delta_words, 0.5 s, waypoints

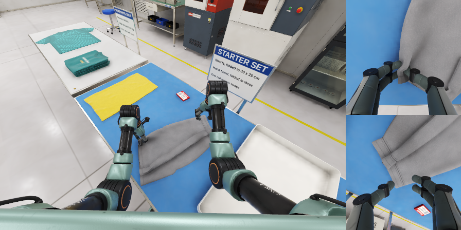R 178 584 450, 0 99 15, -100 -1 2, 37, tips 0 -28 146, 12 26 147, -12 26 147. L -177 679 356, 5 100 -5, 74 -7 -67, 2, tips 0 9 143, 12 -11 145, -12 -11 145. Base. Head 1 51. Camera 714, 0 78 62, 100 0 0

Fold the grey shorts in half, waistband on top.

R down 7 away 6 tipnear 2 cw 8 open 2t500499500i500501500m500501500 L near 1 close 2t500484492i500513495m500513495 B500500500
